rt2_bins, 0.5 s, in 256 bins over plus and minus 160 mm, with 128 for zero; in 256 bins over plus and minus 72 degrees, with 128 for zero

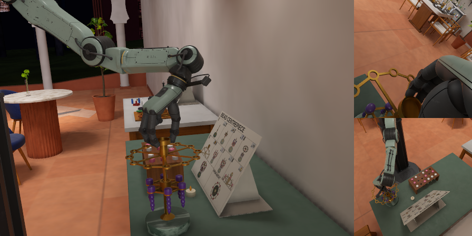R 530 -434 291, 0 0 -100, -94 -34 0, 39, tips 21 26 148, 31 83 150, 8 85 150, -13 51 69. Camera 400 -1418 594, 17 96 -23, 98 -19 -5

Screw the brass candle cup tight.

0 128 127 128 128 128 128 160 126 121 129 129 131 128 128 132 129 128 128 128
